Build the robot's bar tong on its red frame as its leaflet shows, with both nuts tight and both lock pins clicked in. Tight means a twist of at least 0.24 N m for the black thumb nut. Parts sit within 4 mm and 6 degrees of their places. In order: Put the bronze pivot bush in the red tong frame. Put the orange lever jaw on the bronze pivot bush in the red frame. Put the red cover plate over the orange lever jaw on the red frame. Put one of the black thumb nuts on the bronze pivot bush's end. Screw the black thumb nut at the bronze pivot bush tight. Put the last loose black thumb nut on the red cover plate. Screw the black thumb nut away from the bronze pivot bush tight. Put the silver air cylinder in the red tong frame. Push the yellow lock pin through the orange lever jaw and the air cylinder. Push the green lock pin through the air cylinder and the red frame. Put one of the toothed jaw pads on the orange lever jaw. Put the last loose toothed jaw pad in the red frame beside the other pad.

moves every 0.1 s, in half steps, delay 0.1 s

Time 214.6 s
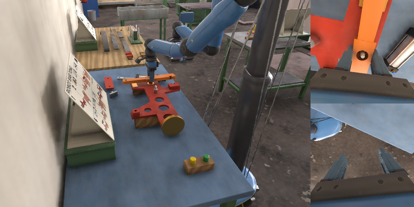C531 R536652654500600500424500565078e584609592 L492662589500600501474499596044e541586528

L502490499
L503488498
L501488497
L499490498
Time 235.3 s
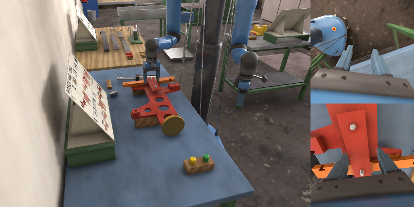C531 R489656574499600502407500463070e528609640 L608652506500600500466500406046e620609583

R389488503509448506500
R382488500507444507500
R380488502506444508500
R381486503506444508500
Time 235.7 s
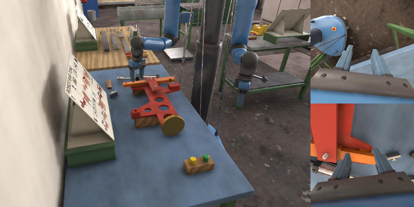C531 R464654575495600506429500430056e519609629 L607653505500600500466500406046e620609583

R383484502506444508500
R385486501504444509500
R386488500502444511500
R384488499502444511500
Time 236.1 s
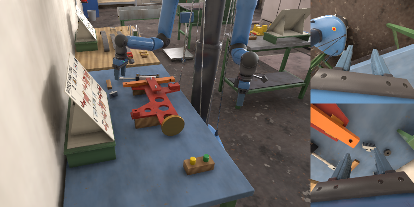C531 R438651575487599505465500406056e506606620 L607652506500600500466500406046e620609583

R381490499502444511500
R382490498501444512500
R384490497500444510500
R385488498498444511500
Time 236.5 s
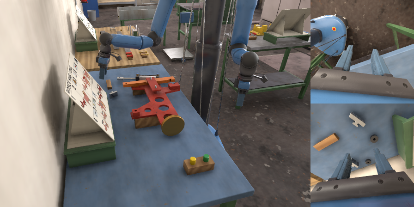C531 R412649575479598498507500400056e491601615 L607653505500600500466500406046e620609583

R384488499498444511500
R388488499497444509500
R396486496496448508500
R417488496496458508500
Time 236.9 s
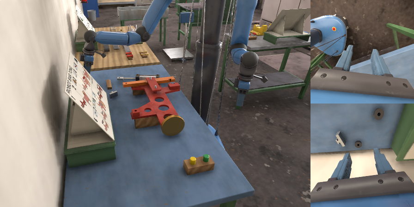C531 R387646575476596487548500412056e472590613 L607652506500600500466500406046e620609583

R442492496496472505500
R472496497498486504500
hold
R502498499
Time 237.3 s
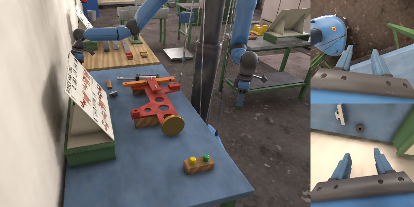C531 R376645575476595480563500423056e465585613 L607652506500600500466500406046e620609583

R501498497500500500500
hold
R500500500
hold
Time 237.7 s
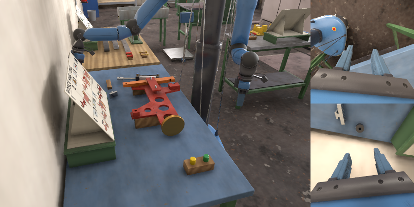C531 R376645574476595480563500423056e465585613 L607652506500600500466500406046e620609583

R500506500e500508500 L500508500e500508500
R500520500e500522500 L500520500e500520500
R500534500e500534500 L500532500e500534500
R500544500e500540500 L500544500e501540502
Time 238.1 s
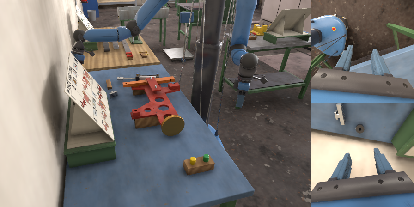C531 R376648574476595480563500423056e465589613 L607656506500600500466500406046e620613583

R500550500e500542500 L500550500e501540502
R500548500e500540500 L500548500e501540502
R500540500e500540500 L501542502e500540500
R500536500e500540500 L501538502e500540500
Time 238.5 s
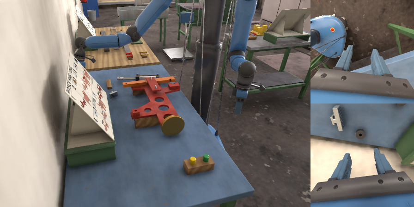C531 R376659574476595480563500423056e465598613 L607667505500600500466500406046e620622583

R501536502e500540500 L500536500e500540500
R501538502e500540500 L500538500e500540500
R500540500e500540500 L500538500e500540500
R500540500e500540500 L500538500e500540500
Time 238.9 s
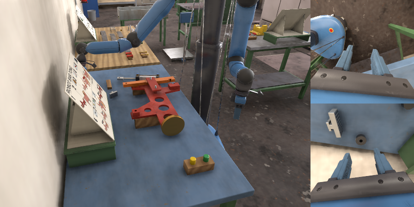C531 R376668574476595480563500423056e465607613 L607676506500600500466500406046e620631583

R500538500e500540500 L500538500e500540500
R500530500e500540500 L500532500e499540498
R500518500e501534502 L500518500e501532497
hold
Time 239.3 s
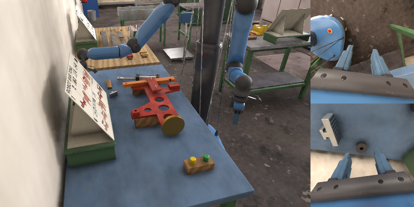C531 R376676574476595480563500423056e465616613 L607683506500600500466500406046e620640583

hold
hold
hold
hold
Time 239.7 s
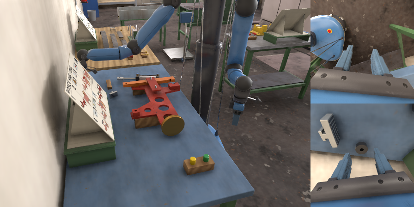C531 R376676574476595480563500423056e465616613 L607683506500600500466500406046e620640583

R499514498
R495528496
R496532498
R500530500500498500460
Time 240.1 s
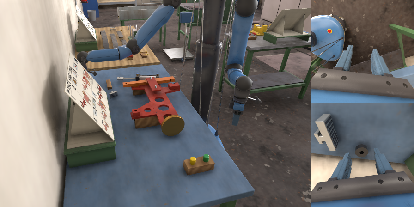C531 R376681574476595480563500423056e464614612 L607683505500600500466500406046e620640583

R503520501500500500460
R500508500501500502460
R500502500
R500500500500500500460
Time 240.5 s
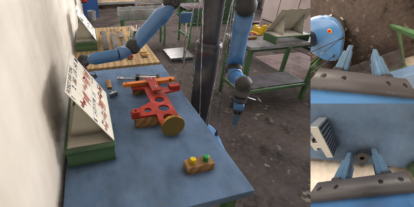C531 R376684574476595481564501423034e464614612 L607683506500600500466500406046e620640583

R500500500499500498466
R500500500
hold
hold
R500498500 L502498499
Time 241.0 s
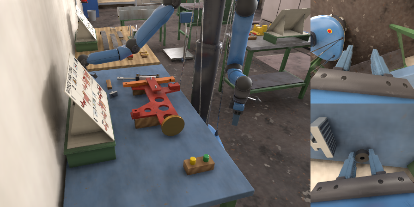C531 R376684574476595480564500423033e463614612 L607683506500600500466500406046e620640583

R500486500e503488501 L500488500e500486500
R500470500e503472501 L500472500e501470502
R501458502e503464501 L501460502e500460500
R501450502e504464502 L501450502e499460498
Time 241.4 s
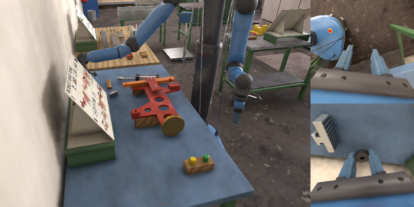C531 R376678574476595480564500423033e464609612 L607678505500600500466500406046e620634583

R500452500e503464501 L501454502e499460498
R500460500e502462499 L500460500e500462500
R500462500e502464499 L500462500e500462500
R500462500e503464501 L500462500e500462500
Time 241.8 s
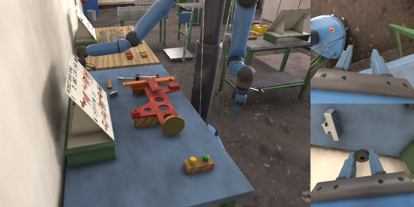C531 R376668574476595480564500423033e464600612 L607668506500600500466500406046e620626582

R500462500e503464501 L500462500e500462500
R501462502e503464501 L502462499e500462500
R501462502e502462499 L502464499e500462500
R500462500e502462499 L501464502e501460502
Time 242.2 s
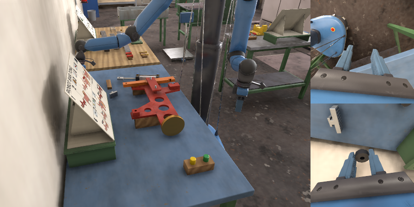C531 R376660574476595480564500423033e464592612 L607659505500600500466500406046e620618582

R500462500e502462499 L501462502e501460502
R500466500e502462499 L500466500e501460502
R500476500e499462498 L500476500e499462503
Re500476500 Le499480503
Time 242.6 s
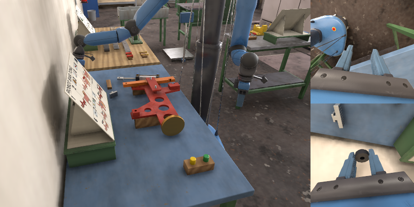C531 R376653574476595480564500423033e464583612 L607652505500600500466500406046e620609583

R500496500
hold
hold
hold
